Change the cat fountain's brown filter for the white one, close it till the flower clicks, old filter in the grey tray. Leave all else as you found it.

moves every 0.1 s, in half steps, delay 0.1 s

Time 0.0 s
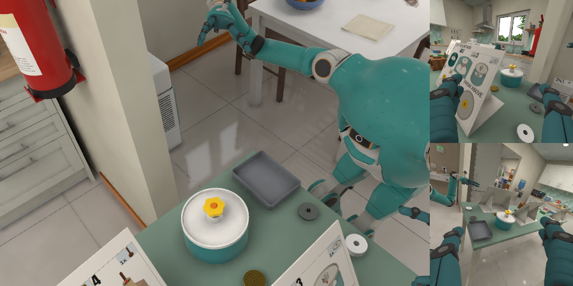C547 R501646482510518402408465484126t500425646i512574647m488574647e531698558 L590666330401508515514495599126t500575645i512426647m488426647e652735335

hold
B501502499
B503508497
B506515494
B509522491
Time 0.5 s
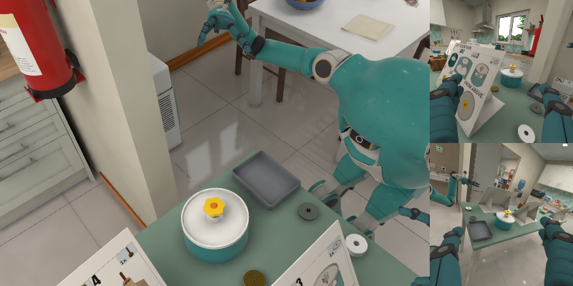C547 R501646481510518402408465484126t500425646i512574647m488574647e532698557 L590666329401508515515495599126t500575645i512426647m488426647e651735334

B512527489
B514531487
B514532486
B514532487
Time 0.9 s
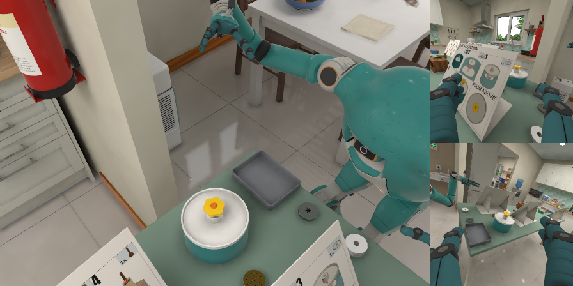C547 R503646472506518402407465488126t500425646i512574647m488574647e536698548 L586666317402508519518495598126t500575645i512426647m488426647e648735321

B513530488
B511526489
B509521491
B506514494
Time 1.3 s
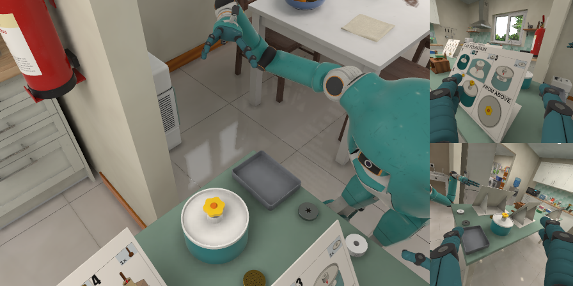C547 R505646463502519402407465491126t500425646i512574647m488574647e540698538 L582666305403508522522495597126t500575645i512426647m488426647e644735307

B503507497
hold
hold
hold
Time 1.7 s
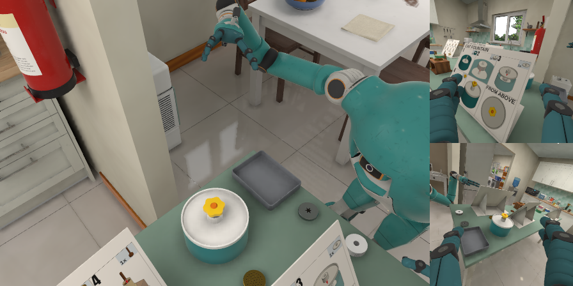C547 R505646461502518402407465492126t500425646i512574647m488574647e541698535 L581666303403508523523495597126t500575645i512426647m488426647e642735302

hold
R498504484504502499500t500501500i500499500m500499500
R496510465509506497500t500510500i500490500m500490500
R493514443516510492500t500512500i500488500m500488500
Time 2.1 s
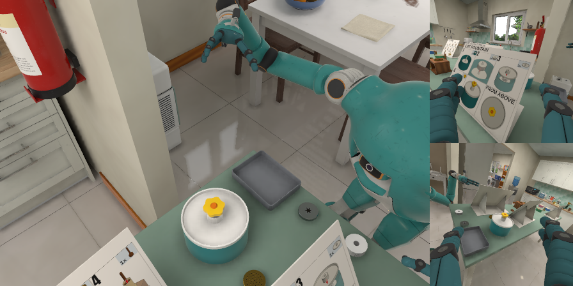C547 R505647459501520402406466492126t500426646i512573647m488573647e541697535 L581666303403508523523495597126t500575645i512426647m488426647e642735303

R490518425522512490500t500511499i500489499m500489499
R489522417526514489500t500508499i500490499m500490499
R489524417528516488500t500506500i500489500m500489500
R490520429526516489500t500506500i500488500m500488500e493420487
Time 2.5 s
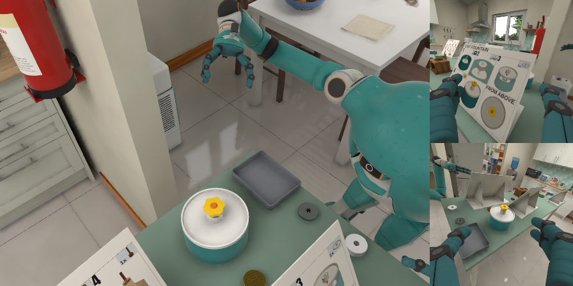C547 R502651443494537407404474495100t500440645i512557646m488557646e541685536 L580666303403508523523495597126t500575645i512426647m488426647e642735302

R490516442522514490500t500506500i500488500m500488500e477452472
R489516445521514488500t500507500i500495500m500495500e458478453
R491518438523516488500t500508500i500495500m500495500e442488432
R490518431528516488500t500509500i500496500m500496500e440484420
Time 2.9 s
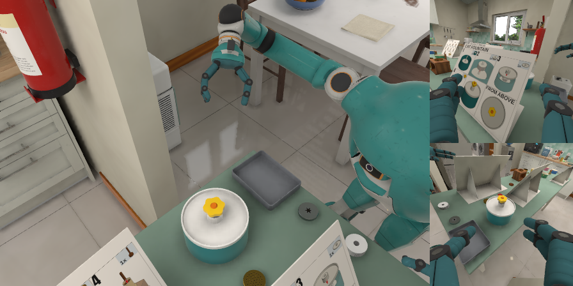C547 R500656430489554417402483502081t500448646i512546647m488546647e536673530 L580666303403508523523495597126t500575645i512426647m488426647e642735302

R491518427528516488500t500498500i500498500m500498500
R489518427529516487500t500506500i500491500m500491500
R489520427529516487500t500502500i500499500m500499500
R490520425529518487500t500505500e468464403
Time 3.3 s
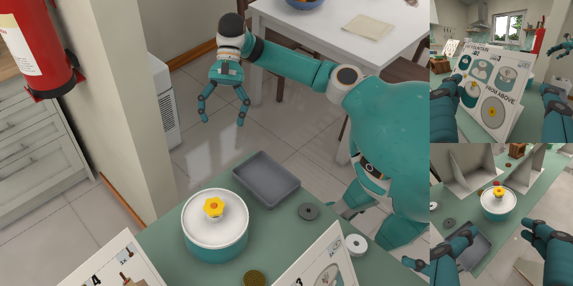C547 R498660416486570430401490509073t500452646i512542647m488542647e523669511 L581666303403508523523495597126t500575645i512426647m488426647e642735302

R491520427528518488500e477458400
R490520425528516488500
R490522423529516487500
R488518419529516487500
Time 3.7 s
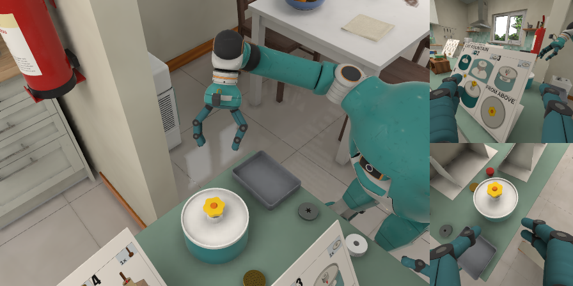C547 R496665398486586451402497522068t500456646i512542647m488542647e517662488 L580666303403508523523495597126t500575645i512426647m488426647e642735302

R488524417529516487500
R487524415528516488500
R488524417524514489500
R490522425520512491500
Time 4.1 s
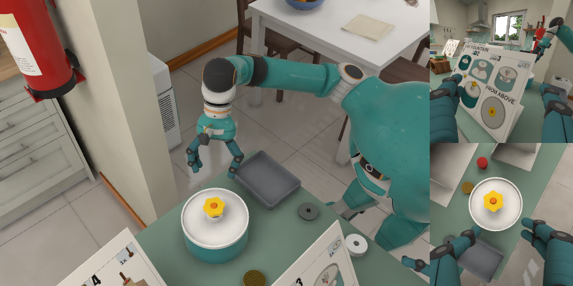C547 R493670381491596473406500533068t500456646i512542647m488542647e519654461 L580666303403508523523495597126t500575645i512426647m488426647e642735302

R492518441515510495500e547470405
R494512460509506497500
R495504480504502499500
hold
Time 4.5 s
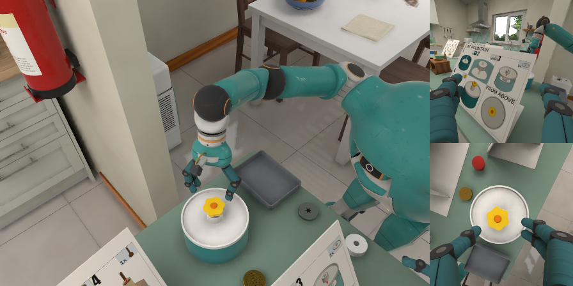C547 R492673370494599484408501539068t500456646i512542647m488542647e529649439 L581666303403508523523495597126t500575645i512426647m488426647e642735302

R497500499
hold
hold
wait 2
R504506492
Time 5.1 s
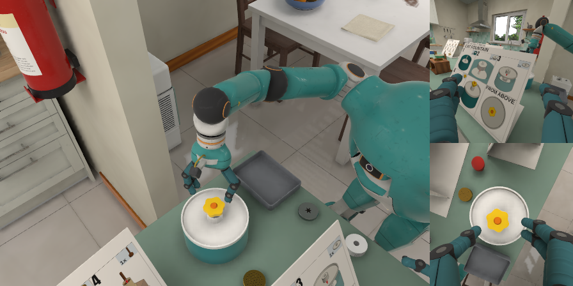C547 R492673369494598484408500539068t500456646i512542647m488542647e530648437 L581666303403508523523495597126t500575645i512426647m488426647e642735302

R507516485
R508534487
R504546492
R500542500
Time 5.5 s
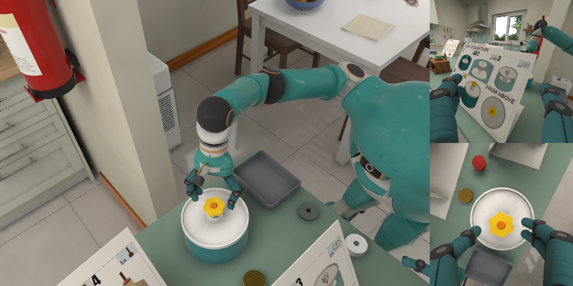C547 R493679367494598484408500539068t500456646i512542647m488542647e529651437 L581666303403508523523495597126t500575645i512426647m488426647e642735302

R498528501
R500514500500500500500
hold
hold
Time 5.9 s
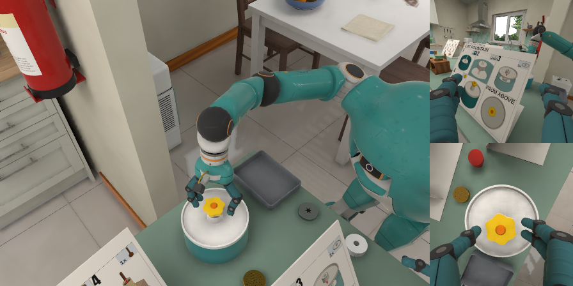C547 R493684367493598484408500539068t500456646i512542647m488542647e526655439 L581666303403508523523495597126t500575645i512426647m488426647e642735302

hold
Rt500508500i500492500m500492500
Rt500512500i500488500m500488500
Rt500512500i500488500m500488500
Rt500512500i500488500m500488500
Rt500503499i500499500m500499500
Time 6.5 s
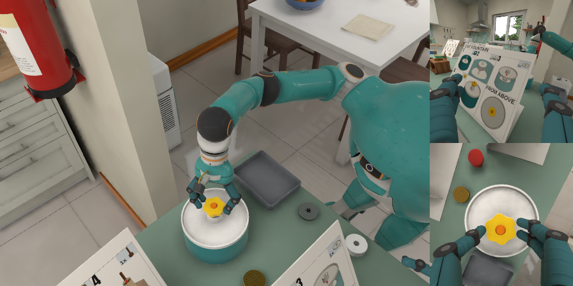C547 R493684367494598484408500539049t500466646i512532647m488532647e526655440 L581666303403508523523495597126t500575645i512426647m488426647e642735302

Rt500511496i500494498m500494498
Rt500522492i500486495m500486495
Rt500529489i500480494m500480494
R498494501
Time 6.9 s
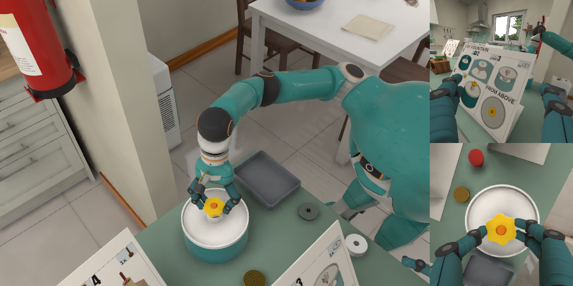C547 R493684367494598484408500539042t500469645i512528646m488528646e526655440 L581666303403508523523495597126t500575645i512426647m488426647e642735302

R498488501t500530489i500479494m500479494
R498476501
R500468500
R500468500i500478494
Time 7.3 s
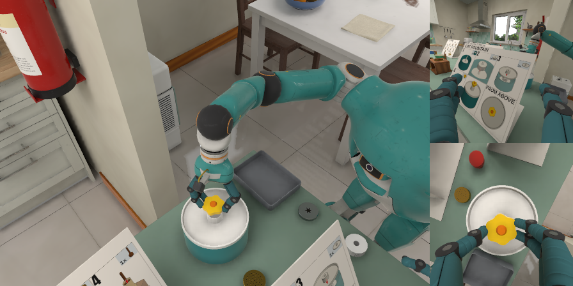C547 R493682367494598484408500539041t500470645i512528646m488528646e527653439 L581666303403508523523495597126t500575645i512426647m488426647e642735302

R500472500
R500480500
R502490499
hold
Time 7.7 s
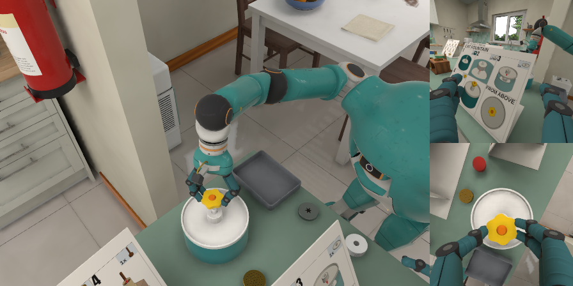C547 R493676367494598484408501539041t500470645i512529646m488528646e530650436 L581666303403508523523495597126t500575645i512426647m488426647e642735302

R500500500
hold
hold
R501500515500502500500
R501500534500506500500
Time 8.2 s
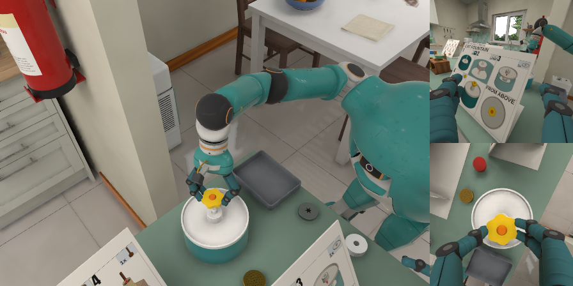C547 R493675367494598484408500539041t500470645i512529646m488528646e531649436 L581666303403508523523495597126t500575645i512426647m488426647e642735302

R502498559500510500500
R505498579501514502500e460502597
R507508591501518502500e464504615
R508526593500522500500e470512613
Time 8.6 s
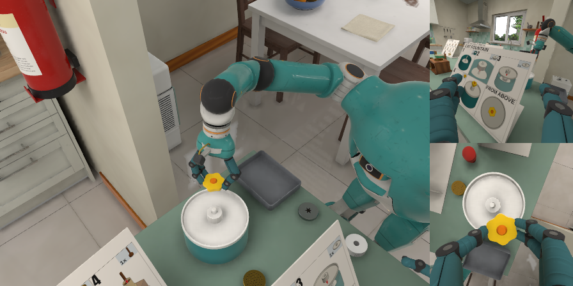C547 R493675381490598485412499547041t500470645i512529646m488528646e523650451 L580666303403508523523495597126t500575645i512426647m488426647e642735302

R506550583500524500500t500528490i500477493m500478493
R505572568500522500500
R505586549500522500500
R501592534500522500500
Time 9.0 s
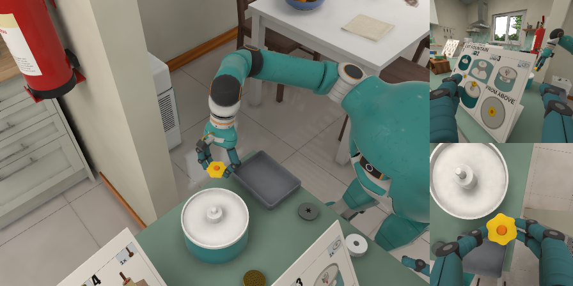C547 R495688398487598485421498561041t500470645i512529646m488528646e518656473 L581666303403508523523495597126t500575645i512426647m488426647e642735302

R501592521501518502500
R502588512501516502500
R502570506500510500500
R500552500
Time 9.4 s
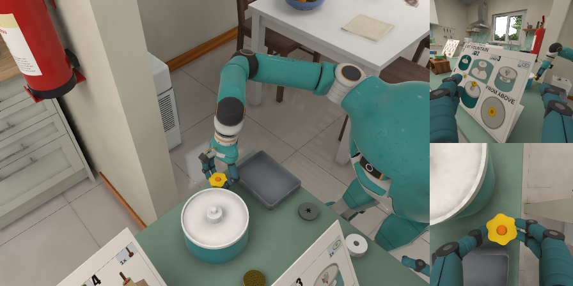C547 R495707402484598487430497571041t500470645i512529646m488528646e516665482 L581666303403508523523495597126t500575645i512426647m488426647e642735302

R500534500
R500522500
hold
R500502500
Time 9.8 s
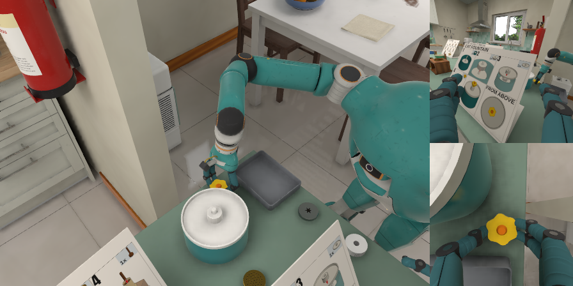C547 R495713402484598487430498572041t500470645i512529646m488528646e515669483 L581666303403508523523495597126t500575645i512426647m488426647e642735302

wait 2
Rt500515496i500488497m500489497
Rt500500501i500499500m500499500
Rt500499500i500501500m500501500
Rt500498500i500502500m500502500
Rt500497499i500503500m500503500
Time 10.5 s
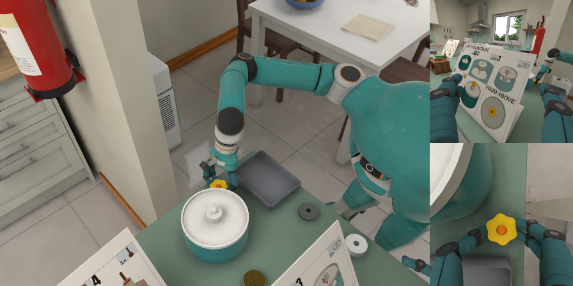C547 R495713402484598487430498572044t500468645i512530646m488530646e515669483 L581666303403508523523495597126t500575645i512426647m488426647e642735302

Rt500492500i500508500m500508500
Rt500487500i500513500m500513500
Rt500490500i500511500
Rt500494500i500506500
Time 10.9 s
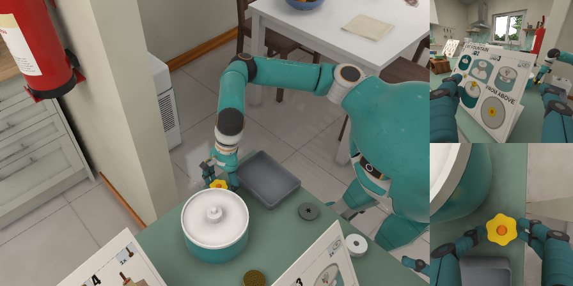C547 R495714402484598487430498572060t500461645i512538647m488537646e515669483 L581666303403508523523495597126t500575645i512426647m488426647e642735302

hold
R500500500500502500500
hold
hold
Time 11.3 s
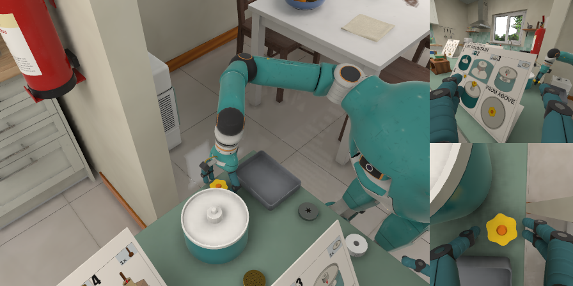C547 R495714402484598487431498572071t500455645i512543647m488544646e515669483 L581666303403508523523495597126t500575645i512426647m488426647e642735302

hold
R499482498
R499462498500498500500
R500442500498496501500
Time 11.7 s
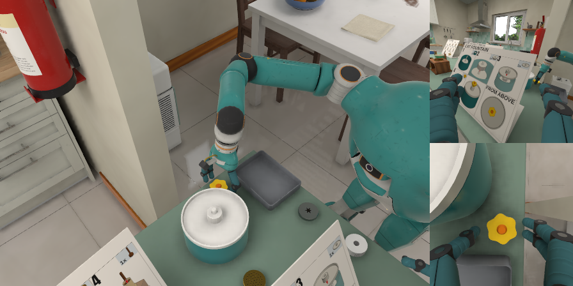C547 R495711402484598487431498572071t500455645i512543647m488544646e515668483 L580666303403508523523495597126t500575645i512426647m488426647e642735302

R501428497496492501500e507462495
R499410490493486505500
R500400481491480505500
R499402462489476506500
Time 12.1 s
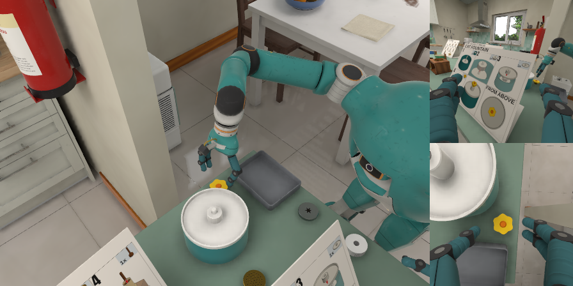C547 R495694400483597482425499566071t500455645i512543647m488544646e517661482 L581666303403508523523495597126t500575645i512426647m488426647e642735302

R497414444489474506500
R493442422487476507500
R494470406487476507500
R494498405489478506500
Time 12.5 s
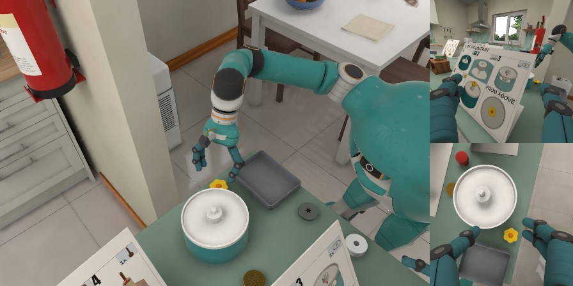C547 R494678386483594471414500551072t500455645i512543647m488544646e518655472 L581666303403508523523495597126t500575645i512426647m488426647e642735302

R494514411491482505500
R494518430493488505500
R497512455495492504500
R498504477496496501500
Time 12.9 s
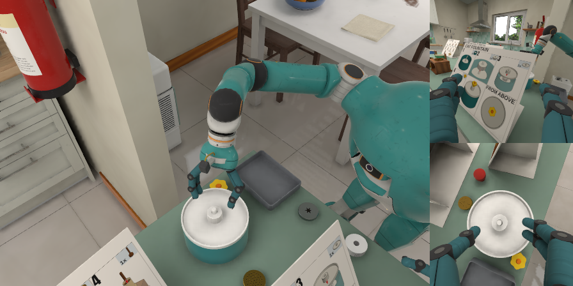C547 R493680369485592465408500540072t500455645i512543647m488544646e519656457 L580666303403508523523495597126t500575645i512426647m488426647e642735302

hold
hold
hold
hold
R501512502
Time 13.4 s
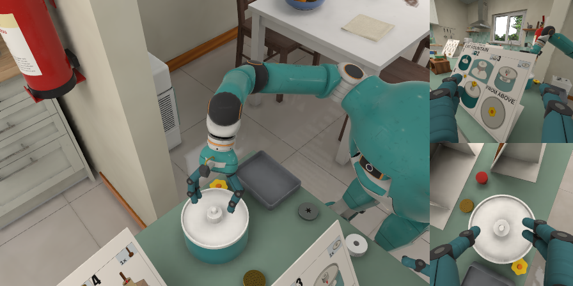C547 R493680367485592463408500539072t500455645i512543647m488544646e520657455 L581666303403508523523495597126t500575645i512426647m488426647e642735302

R501526502
R500540500
R500544500
R501538502
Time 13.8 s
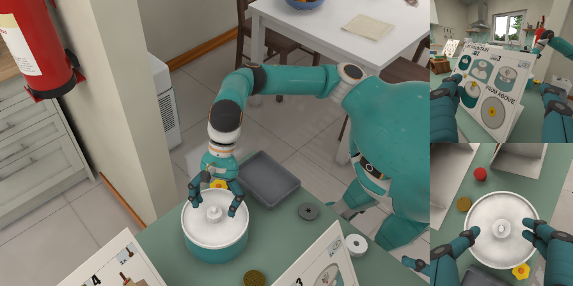C547 R493687367485592463408500539072t500455645i512543647m488544646e519659457 L581666303403508523523495597126t500575645i512426647m488426647e642735302

R501526502
R500514500
hold
hold
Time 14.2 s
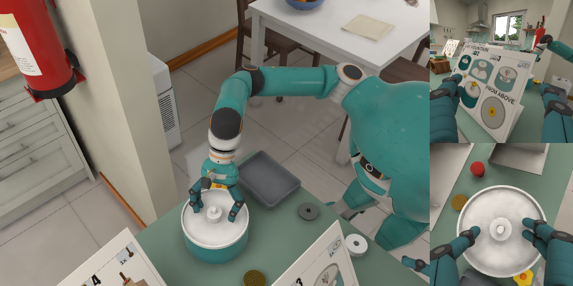C547 R493692367485592463408500539072t500455645i512543647m488544646e517663459 L581666303403508523523495597126t500575645i512426647m488426647e642735302

hold
Rt500509500i500492500m500491500
Rt500512500i500488500m500488500
Rt500512500i500488500m500488500
Rt500512500i500488500m500488500
Rt500512500i500488500m500488500
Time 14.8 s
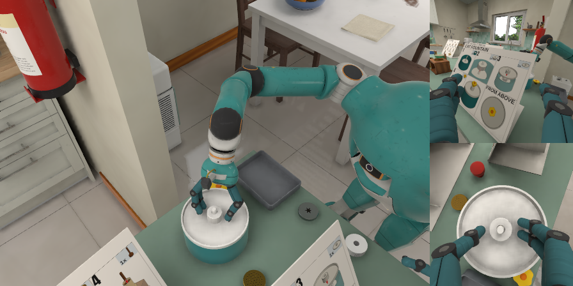C547 R493692367485592463408500539051t500465645i512534647m488534646e517663458 L581666303403508523523495597126t500575645i512426647m488426647e642735302

Rt500512500i500488500m500489500
Rt500505500i500488500m500489500
Rt500504498i500497498m500498499
Rt500516493i500490495m500490496
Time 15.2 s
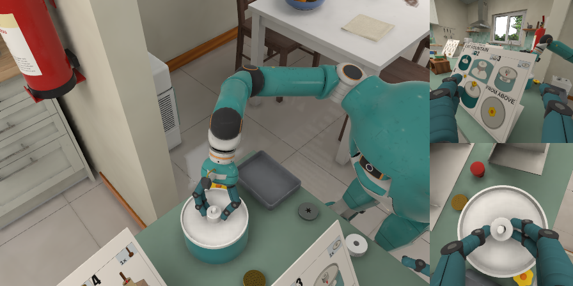C547 R493692367485592463408500539032t500474646i512522648m488523647e517663458 L581666303403508523523495597126t500575645i512426647m488426647e642735302

Rt500527488i500483492m500483493
R500492500t500528488i500480493m500481493
R500476500t500528488i500479493m500480493
R498454501
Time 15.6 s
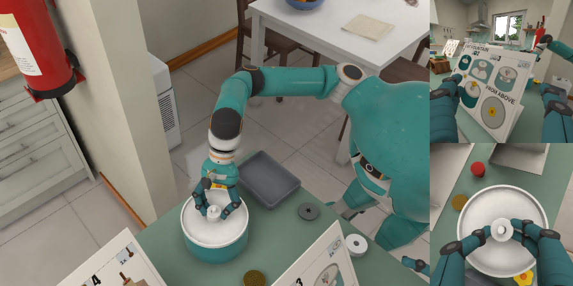C547 R493691367485592463408500539029t500477644i512522646m488523646e518662458 L581666303403508523523495597126t500575645i512426647m488426647e642735302

R499434503
R501434502i500479492
R500446500
R500466500
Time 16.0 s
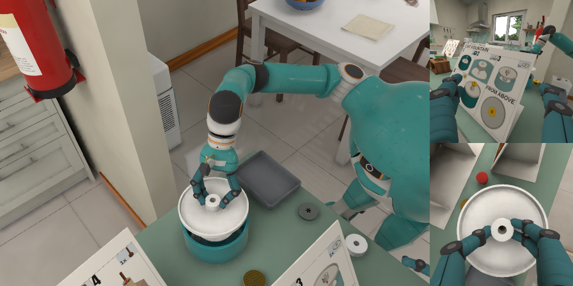C547 R493678367485592463408500539029t500477644i512523646m488523646e520656456 L581666303403508523523495597126t500575645i512426647m488426647e642735302

R500484500
hold
hold
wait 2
R516492497
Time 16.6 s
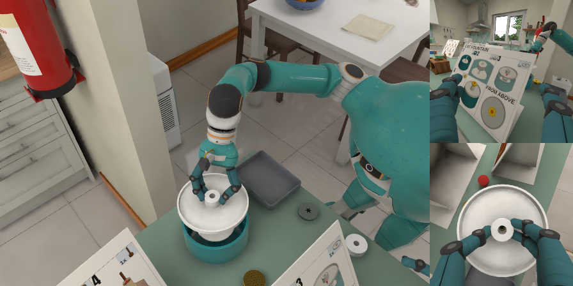C547 R493675367485592463408500539029t500477644i512523646m488523646e521654454 L580666303403508523523495597126t500575645i512426647m488426647e642735302

R533480492
R553462488
R569448484500498500500
R582444479
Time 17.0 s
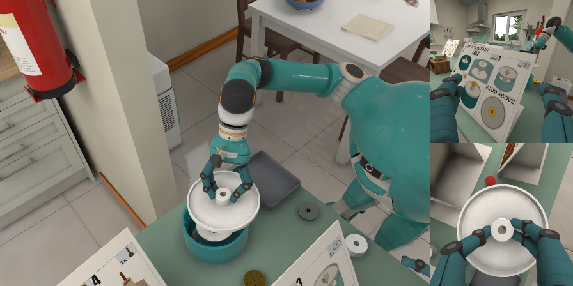C547 R501670365485592463408500539029t500477644i512523646m488523646e522651453 L580666303403508523523495597126t500575645i512426647m488426647e642735302

R590450479502498499500
R592474478
R590502479502500499500t500526489m500479492
R581540482502500499500e502502489
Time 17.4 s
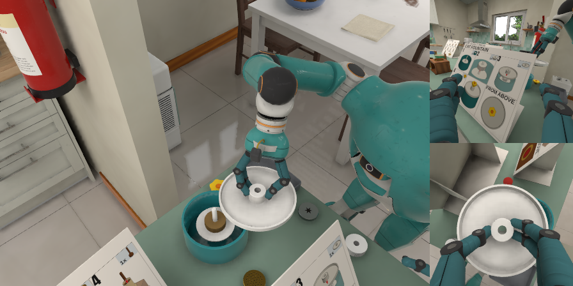C547 R521662361485592464408500538028t500477644i512523646m488523646e527645448 L581666303403508523523495597126t500575645i512426647m488426647e642735302

R567570485
R551590488502500499500
R537598491
R525602493502498499500
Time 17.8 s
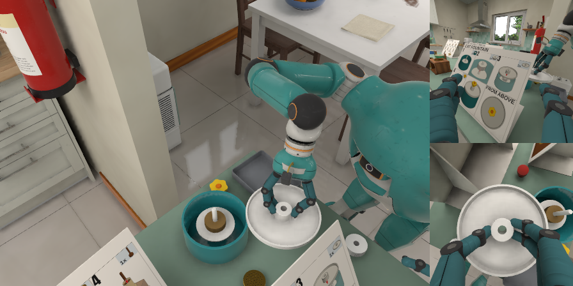C547 R534678358484592465408499538028t500477644i512523646m488523646e526648447 L581666303403508523523495597126t500575645i512426647m488426647e642735302

R518606496
R512604498502500499500
R508598499
R504578499
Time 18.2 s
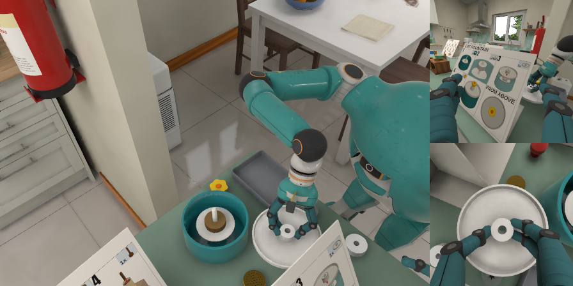C547 R538701357485593466407499538028t500477644i512523646m488523646e522659446 L580666303403508523523495597126t500575645i512426647m488426647e642735302

R502558499
R500538500
R500524500
R500510500
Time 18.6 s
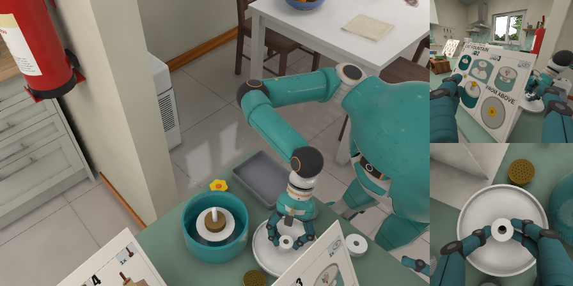C547 R538712357485593466407499538028t500477644i512523646m488523646e520667447 L581666303403508523523495597126t500575645i512426647m488426647e642735302

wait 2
Rt500513496i500489497m500489497
Rt500500501i500499500m500499500
Rt500499500i500501500m500501500
R500508500t500497500i500502500m500502500
Rt500497499i500503500m500503500
